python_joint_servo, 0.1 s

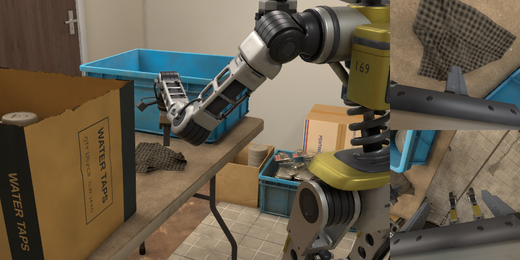R joints 100 7 -77 73 -84 106 -112, 465 8 379, 0 0 -100, 0 -100 0, 110. L joints 22 34 -10 84 34 -94 79, 475 374 66, 14 2 -99, 95 -28 12, 0. Torso joints 449. Camera -835 703 597, 89 -29 -34, -31 -95 0
right.servo_j([1.740, 0.127, -1.351, 1.278, -1.474, 1.848, -1.958])
right.gripper.move(0.110)
left.servo_j([0.388, 0.595, -0.182, 1.474, 0.599, -1.642, 1.381])
left.gripper.move(0.000)
torso.move(0.449)

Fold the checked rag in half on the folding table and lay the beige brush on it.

left.servo_j([0.313, 0.628, -0.194, 1.565, 0.661, -1.723, 1.307])
